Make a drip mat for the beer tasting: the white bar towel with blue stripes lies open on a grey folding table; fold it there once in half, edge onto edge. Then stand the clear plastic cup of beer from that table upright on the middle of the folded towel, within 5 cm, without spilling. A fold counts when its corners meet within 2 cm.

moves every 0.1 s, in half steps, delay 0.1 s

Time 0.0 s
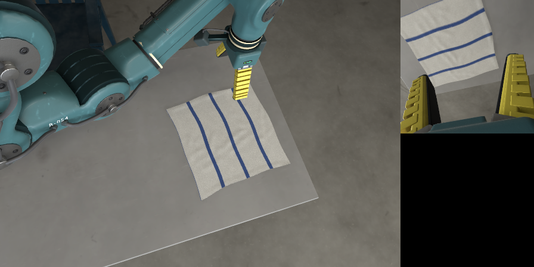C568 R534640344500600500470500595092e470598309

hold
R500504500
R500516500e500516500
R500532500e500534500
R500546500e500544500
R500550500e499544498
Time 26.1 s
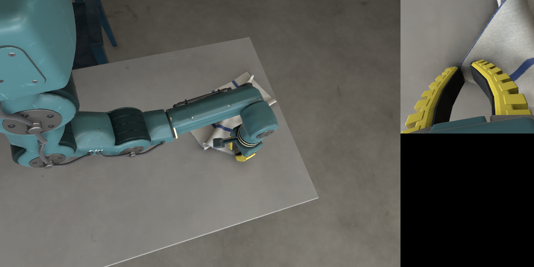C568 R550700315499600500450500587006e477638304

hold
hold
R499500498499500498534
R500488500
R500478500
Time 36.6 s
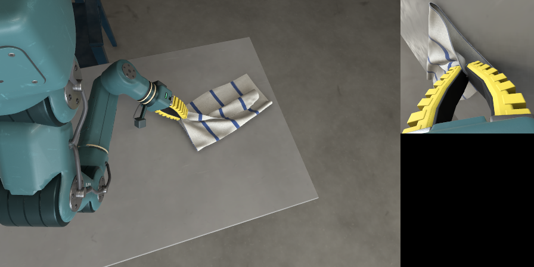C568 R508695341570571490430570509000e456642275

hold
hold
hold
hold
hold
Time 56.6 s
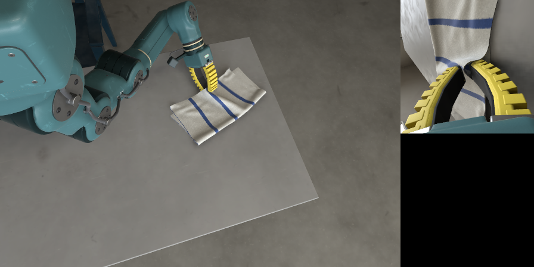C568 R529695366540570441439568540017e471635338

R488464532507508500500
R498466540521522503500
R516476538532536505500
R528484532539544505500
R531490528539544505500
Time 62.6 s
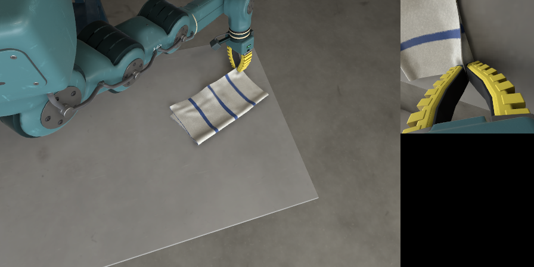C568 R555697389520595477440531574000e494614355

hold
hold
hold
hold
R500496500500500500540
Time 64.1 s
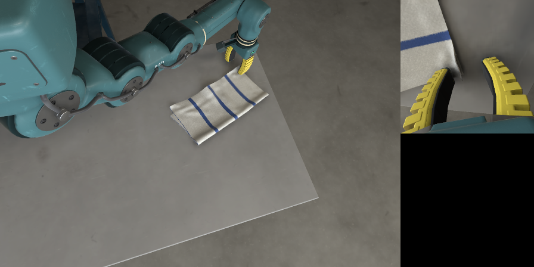C568 R552699394500600499437501577044e497618348

R482498519
R489474512
R493450500500498500500
R477446480500494500500
R455454458500492500500
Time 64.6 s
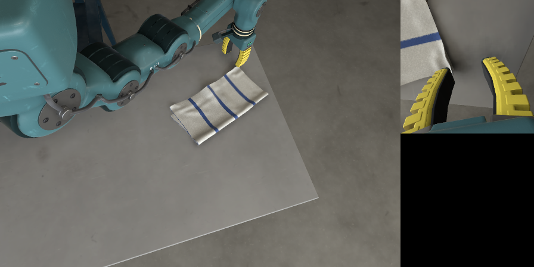C568 R549692396501600500436501577044e494619348

R438472440498480501500
R430490431498466501500
R425500428499458503500
R421502425499454503500
R422500427498454501500
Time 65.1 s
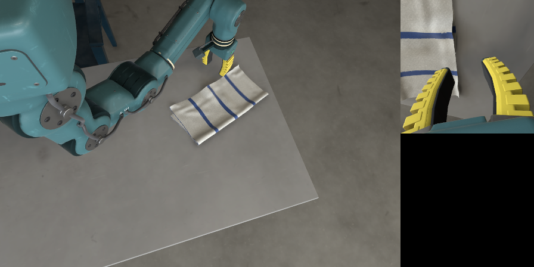C568 R531686380501600501417500557044e479635330

R422500427497454502500
R422502427497452502500
R424502426498454501500
R425508428498462501500
R426514429498472501500
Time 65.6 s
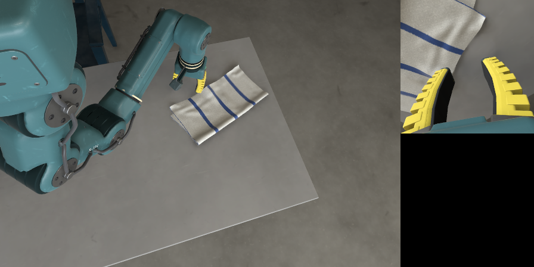C568 R510686360501600501402501517044e462642307

R445528447498484501500
R468542471
R488534489
hold
R499502498
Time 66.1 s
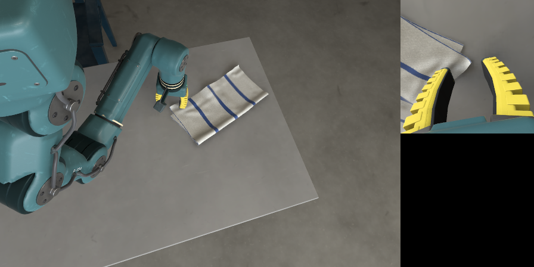C568 R499693351501600500400501507044e454644292

hold
hold
hold
R501500502
R501498502
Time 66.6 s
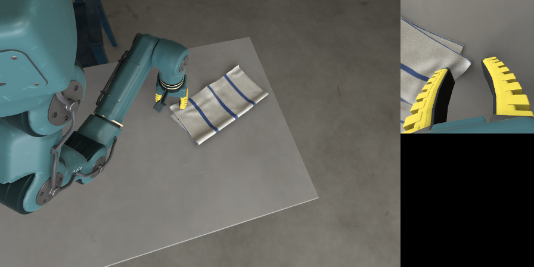C568 R499693351501600500400501508044e454644292

R501498502
hold
hold
R500516500501500502487
R499530498
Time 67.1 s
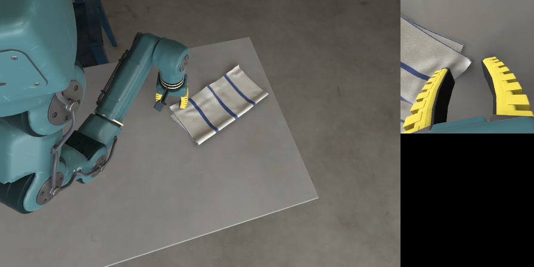C568 R499694351500600500400500507041e454644292

R499528498
R499518498
R502510499
hold
R500500500
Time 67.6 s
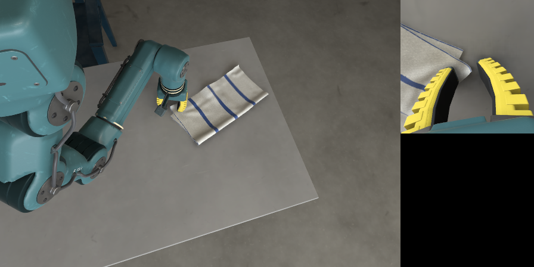C568 R500699350500600500400500507032e454644292

hold
hold
R500502500498500501467
hold
R500502500
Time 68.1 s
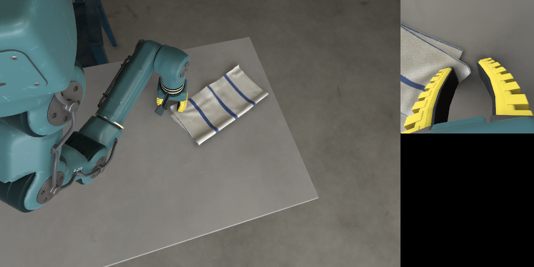C568 R499699351499600500400499507030e454644292

Re499508496
hold
hold
hold
hold
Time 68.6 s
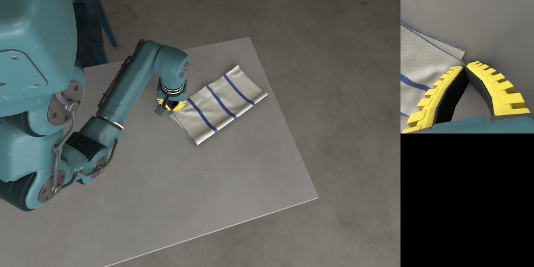C568 R499699350499600500400499507000e454645292

hold
hold
R501486497500500493500
R500474493499498484500
R498472487499494477500
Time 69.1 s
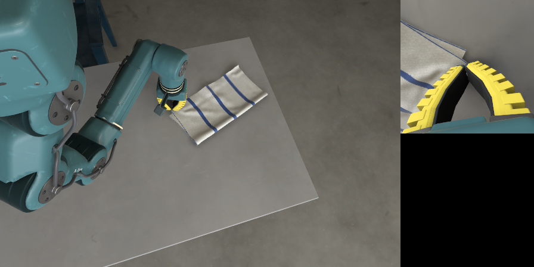C568 R500697350503600500400503507000e453645291

R498478482498492472500
R496490476497494471500
R497506473495494472500
R499518481496494476500
R501524490498496482500
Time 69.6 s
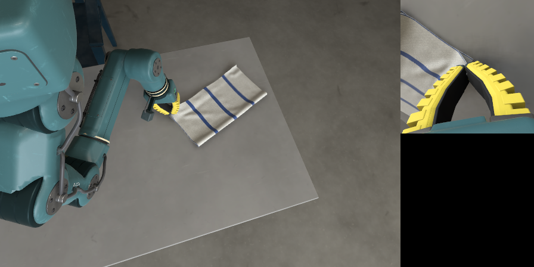C568 R499695344528596497404528501000e452643279

R501516497501498490500
hold
hold
hold
R500496500498500501540
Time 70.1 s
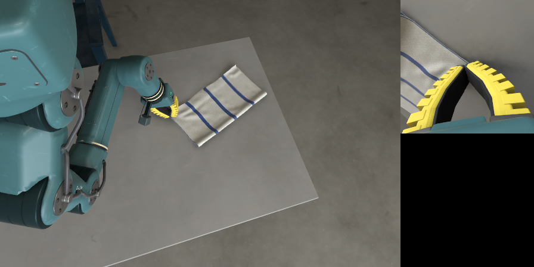C568 R499697344534594498406534499000e452643276

R500494500499500503540
R500498500502500521540
R499504498501500538535
R501504502501500545500
R497504502502500542500
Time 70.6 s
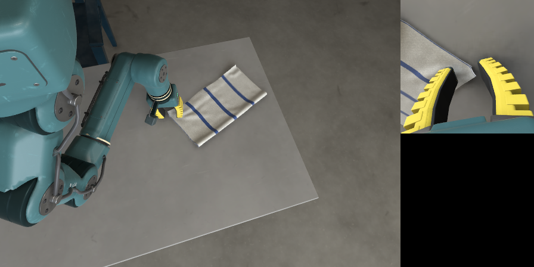C568 R499698344516599498401516499042e451643280

R481504501502498528500
R466504499
R459500496
R466490499
R481474501
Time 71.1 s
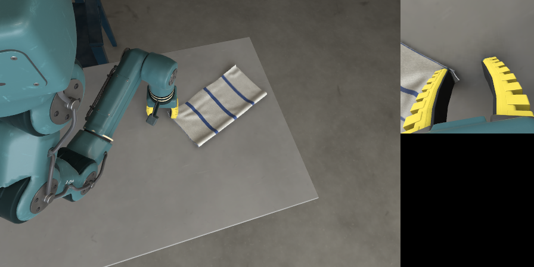C568 R492698343500600499400500498045e450643283

R494462502
R500458500
R500460500
R500476500
hold
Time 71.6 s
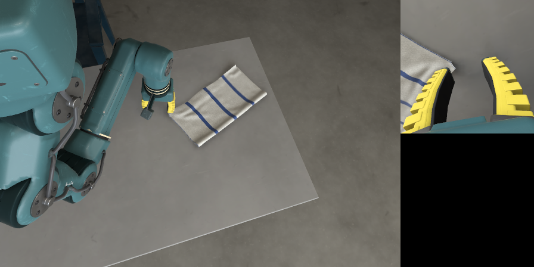C568 R490688344500600500400500499045e450641281

hold
hold
R477496501497510499540
R453490502492522498540
R448490501484536501540
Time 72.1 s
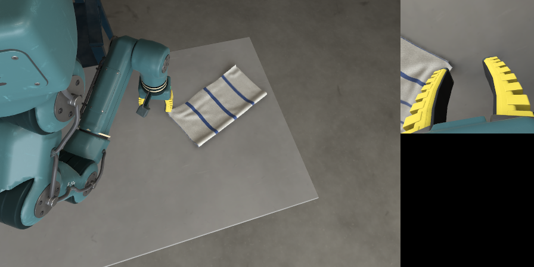C568 R487687344500600498400500504052e451641281

R452492503479546504533
R455494504477550506500
R458494502477550508500
R460496501477552513500
R458496502480552513500
